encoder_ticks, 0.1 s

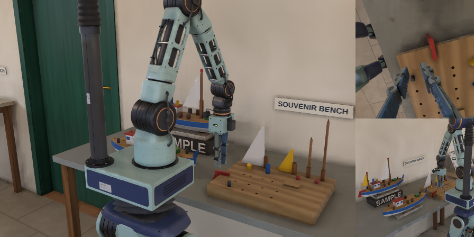R joints 10 15 -2 137 3 28 -105, 345 -67 88, 0 1 -100, 100 1 0, 30. Torso joints 445. Base. Camera -812 -680 609, 79 55 -26, 57 -82 -1
2164,2224,2020,3603,2078,2366,851,30,445,0,0,2048

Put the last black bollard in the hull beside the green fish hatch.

2216,2254,1990,3616,2094,2325,755,30,445,0,0,2048
